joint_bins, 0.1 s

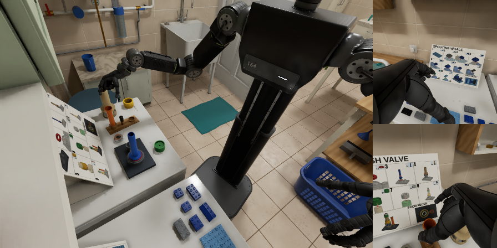R joints -5 29 33 99 35 -59 44, 474 -519 1073, 50 34 -80, 56 -83 0, 42, tips 12 2 105, 13 76 105, 5 36 62, -8 34 55, -18 33 50. L joints -6 70 15 131 66 -59 71, 463 280 1257, 21 -61 -77, -94 -34 1, 81, tips 13 10 103, 18 -89 104, 3 -90 105, -11 -90 102, -24 -88 86. Torso joints 938. Base. Camera 750 148 1581, -56 -42 -71, -67 74 9

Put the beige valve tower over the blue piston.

130 130 132 115 129 135 125 132 128 128 128 128 128 128 128 128 128 128 128 128 128 128 128 128 128 128 128 128 128 128 255 128 128 128 128 128 128 128 128 128 128 128 128 128 128 128 128 128 128 128
